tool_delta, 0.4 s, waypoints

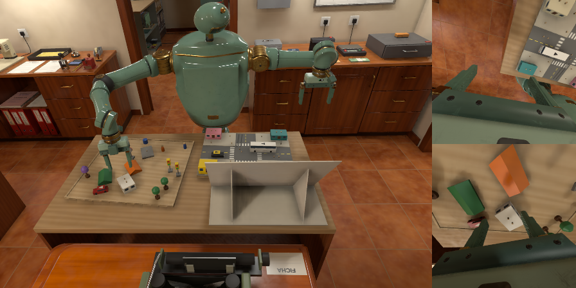R -429 723 820, 4 98 -17, 97 0 23, 70. L 405 570 1031, 0 100 0, -100 0 2, 110. Base. Camera 812, -3 61 79, 100 4 0

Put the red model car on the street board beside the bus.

R467417525499486494500 B500500500
